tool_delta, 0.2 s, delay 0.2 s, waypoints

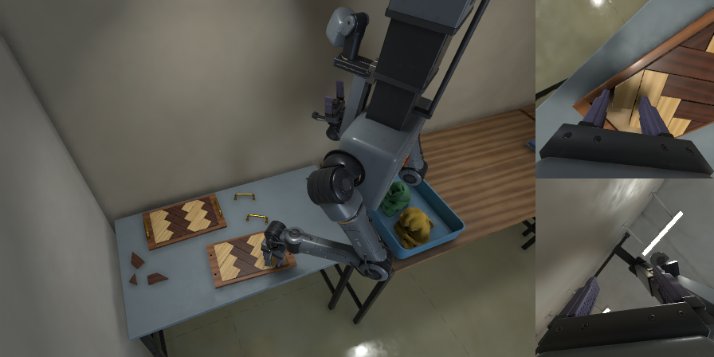R 288 748 1121, -21 -98 -1, -50 12 -86, 94. L 68 1265 668, 0 100 0, -89 0 46, 52. Camera 1305, 3 75 66, 100 -4 0

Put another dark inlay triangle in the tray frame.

R500500500500500501500 L458513488500500501500
